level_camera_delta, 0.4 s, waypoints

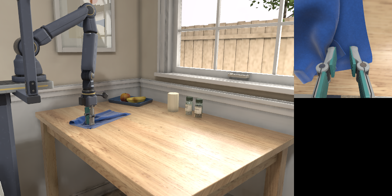R -281 359 1162, 0 100 0, 70 0 -71, 22. Camera 381, 0 20 98, 100 0 0

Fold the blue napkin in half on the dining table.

R497500504500500500479
